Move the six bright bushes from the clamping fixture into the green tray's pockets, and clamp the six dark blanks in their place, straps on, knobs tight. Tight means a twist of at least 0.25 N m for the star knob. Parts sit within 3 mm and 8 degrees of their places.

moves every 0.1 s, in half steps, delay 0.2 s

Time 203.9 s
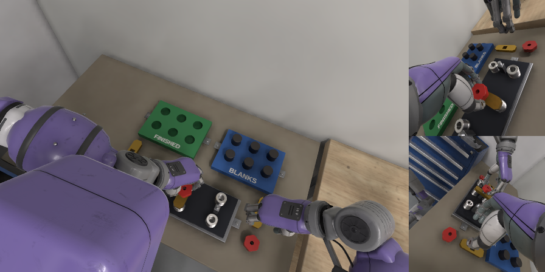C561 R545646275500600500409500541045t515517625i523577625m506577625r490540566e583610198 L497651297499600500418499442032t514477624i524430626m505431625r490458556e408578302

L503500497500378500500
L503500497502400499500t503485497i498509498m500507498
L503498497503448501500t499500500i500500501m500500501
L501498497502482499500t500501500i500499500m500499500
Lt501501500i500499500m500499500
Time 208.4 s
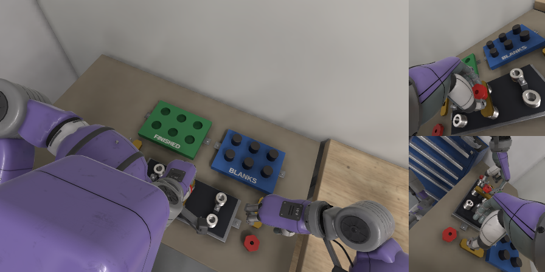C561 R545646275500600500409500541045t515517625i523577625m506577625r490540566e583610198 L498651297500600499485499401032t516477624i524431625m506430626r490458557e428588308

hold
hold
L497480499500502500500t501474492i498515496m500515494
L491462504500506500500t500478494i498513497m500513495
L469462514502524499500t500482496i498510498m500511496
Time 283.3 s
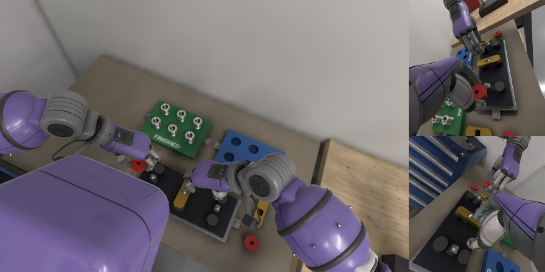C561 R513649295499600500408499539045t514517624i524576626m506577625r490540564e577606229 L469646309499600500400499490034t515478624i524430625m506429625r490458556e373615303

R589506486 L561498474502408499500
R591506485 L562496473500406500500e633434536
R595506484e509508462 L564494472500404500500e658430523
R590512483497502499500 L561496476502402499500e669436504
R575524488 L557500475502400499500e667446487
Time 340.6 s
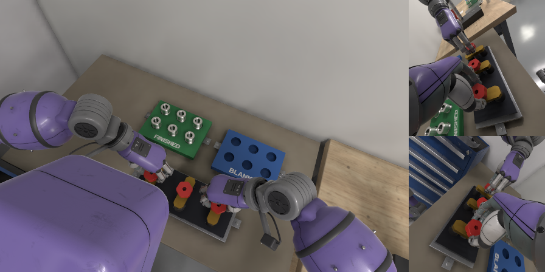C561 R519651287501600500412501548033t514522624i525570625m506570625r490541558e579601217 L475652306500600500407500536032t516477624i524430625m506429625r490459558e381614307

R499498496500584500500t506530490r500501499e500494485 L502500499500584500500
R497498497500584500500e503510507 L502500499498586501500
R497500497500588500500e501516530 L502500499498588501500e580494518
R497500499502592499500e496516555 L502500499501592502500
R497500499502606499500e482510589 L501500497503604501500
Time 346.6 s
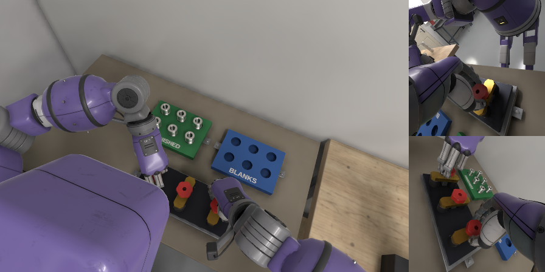C561 R519652287500600499479501598032t514523624i524570625m505569625r490542557e579596210 L476652307501600499466501594033t515477624i524429625m506430625r490458556e400619315

R497500499500616500500 L497500499503616501500
R497500499502622499500 L499500498503620501500
R497498499501604497500t502517496i499490498m500493498e430452590 L497500499503602501500t502483496i499508498m500507498e558392479
R498498501501556497500t500502500i500499500m500499500 L496500501503554503500t499498500i500501500m500501500e529410480
R498498501502520499500t500499500i500501500m500501500 L496500501503520503500t498501500i500499500m500499500
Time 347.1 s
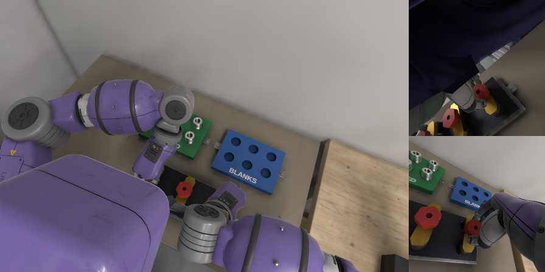C561 R519652287499600500572501570033t515522624i524571625m505569625r490543556e570594234 L476652306501600499562500579033t517478624i524429625m506431625r490458556e422613317

R498500501500506500500t500499500i500502500m500502500 Lt499501500i500498500m500498500
Rt500499500i500502500m500502500 Lt499501500i500498500m500497500
Rt501498500i500502500m500502500 Lt500501500i500497500m500497500
Rt501493500i500507500m500508500r500499503 Lt500507500i500493500m500492500r500501503
Rm501507500r500497506 Lt500508499r500501505
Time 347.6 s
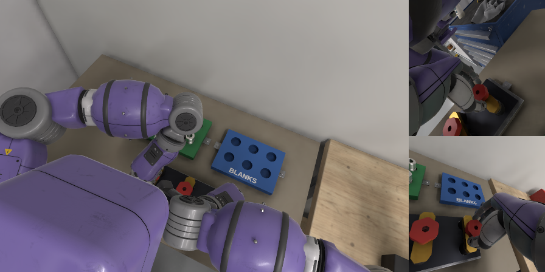C561 R519652287500600500582500557038t514520624i524573626m505572626r490543556e565590240 L475652307500600500573500568039t515481625i524427625m506427625r490458556e425602314

R500500500500494500500t500496500r500497507 L500500500500494500500t500505500r500502506e497490497
R500500500500454500500r500499506 L500500500500454500500t500501500i499499500r500501505e478474494
R500500500500408500500r500500504 L500500500499408498500t500499500r500501504
R500500500500386500500e569544397 L500498500499384498500r500500503
R500498500500384500500 L500500500500384500500t500499500
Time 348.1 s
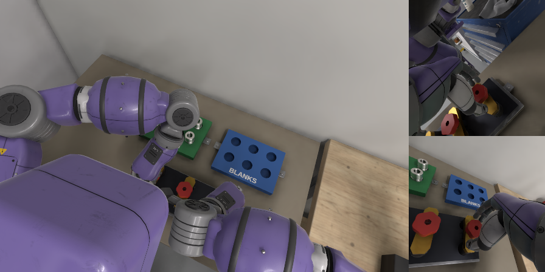C561 R519652287500600500567500574051t515513624i524580626m506579626r490540564e567591237 L475652307500600500556500583052t515488625i524420625m506420625r490460563e424600314

R500498500501390502500r500500501 L500500500500392500500
R500498500501394502500 L500500500499396498500
R500500500501400502500e518534454 L500500500499400498500
R500500500501404504500 L498500501499402498500e413508476
R501500502501406504500e506536504 L498500501499404498500
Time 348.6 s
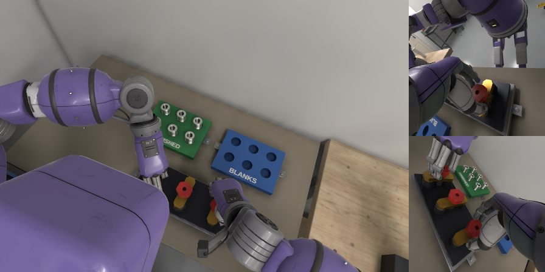C561 R519652287501600499474501596051t515513624i524580626m506579626r490540566e581604214 L476652307500600501461499592051t515486624i523420625m506420625r490460566e402600312

R501500502501406502500e503552533 L500500500499406498500
R501500502500400500500 L500500500499402498500
R500500500501402502500 L500500500499402498500
R500500500501408502500 L499500498501410497500
R500500500500416500500 L501500497501418497500e482484481
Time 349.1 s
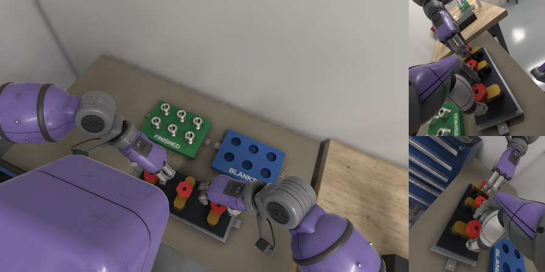C561 R519651287500600500408500540051t515513624i524580626m506580626r490540566e582614218 L476652307499600500404499526051t515486624i523420625m506420625r490460566e382599304

R501502502499418498500 L501500497500420500500e491506499
R501502502499416498500 L500500500500416500500e510516513
R500502500499416498500e463494569 L501498502500414500500e527516524
R500500500501406497500 L501498502502404499500e554520539
R500500500501392497500e447484577 L500500500500390500500e589508546
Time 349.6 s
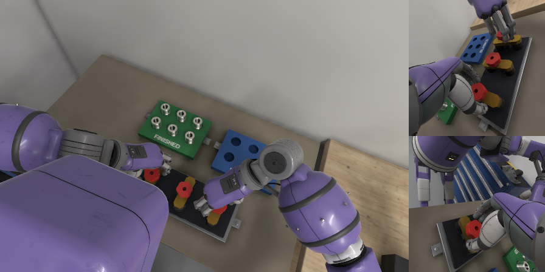C561 R519651287499600500407499463051t515513624i524580626m506580626r490540566e576618235 L476652306499600500413499451051t515486624i523420625m506420625r490460566e379596301

R499500503499382498500e442456570 L502500499500380500500
R499500503501378497500e436418556 L502498499500378500500
R502498499501404497500t500506500i500494500m500494500e448418531 L500498500503404501500t500494500i500506500m500506500e605454505
R501498497499448498500t500511500i500488500m500488500e472450511 L499500498501448504500t500489500i500511500m500511500
R500500500499508498500t500512500i500487500m500487500e493468494 L500500500501508502500t500488500i500512500m500512500
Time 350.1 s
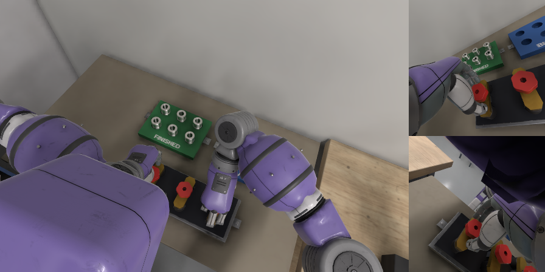C561 R519652287499600500481500402051t515514624i524580626m506579626r490540566e562608253 L476652307501600499495499400051t515486624i523420625m506420625r490460566e402594310

R501500502501572497500t500507500i500493500m500494500e522482470 L500502500498570501500t500493500i500504500m500504500
R500500500501608497500t501504499i499496499m500497498 L499502498500606500500t501491498i500503499m500503498r500500499
R502502499500618500500t503515496i498490497m500491496r500500498 L501502497500618500500t502480494i499508497m500508496r500500497e378554480
R503500501501612502500t504527492i497485495m499487494r500500497 L502500499500614500500t502473491i498514496m500513495
R503500501501606502500t505530491i498485496m499486495r500500497 L502500499500606500500r500500497
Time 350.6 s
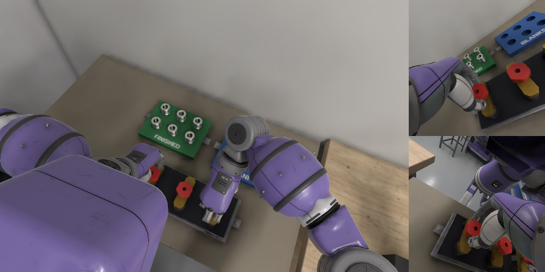C561 R519652287501600500443500418035t514520625i524570626m506570626r490540566e563601248 L476652306500600500455500411035t515478625i524427626m506428625r490460565e395596309

R504498500501600502500t506531491i498483496m499485495r500500497e543494418 L501498497502598499500t502472491i499516496m500515495r500500497
R504498499500598500500t506530491i498483495r500500497 L501498497499594498500
R502500499500596500500i497482495r500500497e534508422 L502500499499594498500t503472491r500499497
R502500499501596502500r500500497 L502500499500596500500e516546519
R504500499501600502500 L501500497500598500500
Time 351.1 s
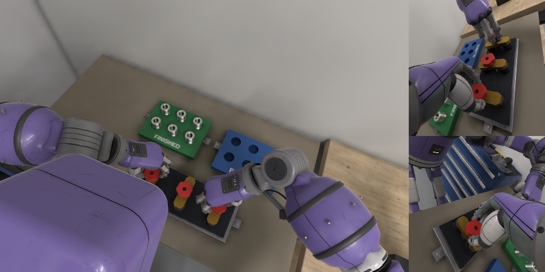C561 R519652287501600500400501498033t514522624i525570626m505569625r490540561e575600228 L475652307500600500401500484033t514477624i524429625m506429625r490460560e377607304

R503500497500600500500r500501498 L499500498500600500500t504471491r500499497
R501500497500596500500 L499500498500596500500
R500500496501586502500e502492467 L501500497500588500500
R500500496503582501500r500501498e505510485 L501500497501582502500
R500500496500584500500e506520509 L501500497501584502500
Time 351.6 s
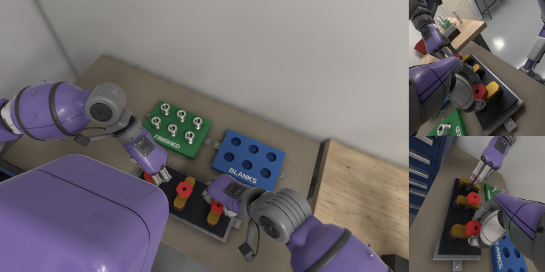C561 R519652287500600499435501576033t514522624i524570626m505569625r490541558e579597211 L476652307501600500425501566033t515478624i524429625m506430625r490458556e387616311

R499500496500588500500e501520534 L499500498501588502500e578498518
R499500496500596500500e494520561 L499500498501594502500
R499500496500608500500e479500588 L499500496503606501500e589490514
R497500497500618500500 L499500496503618501500e589462503
R497500497499622498500 L499500496503622501500e582426491
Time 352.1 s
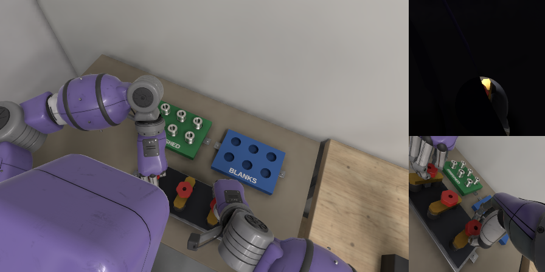C561 R519652287499600499510501599032t515522624i524571626m505569625r490542556e579601216 L476652307501600500496500600033t516478624i525429625m506430625r490458556e407617316

R497500499501610497500t503519495i498487497m501490497r500501500e427448598 L497500499501608504500t501480495i498510498m500508498r500499500e566416482
R497500499501566497500t501505499i500497499m500498499r500501500 L496500500501564504500t499495499i499502500m500502500r500499500e537444485
R497500499499526498500t500499500i500501500m500501500r500499500 L497500499503526503500t499500500i500499500m500499500r500501500
R498500501500506500500t500499500i500502500m499501500r500499500 L498500501503506501500t499501500i500499500m500498500r500501500
R498500501t500498500i499502500m500501500 Lt499501500i500498500m500497500
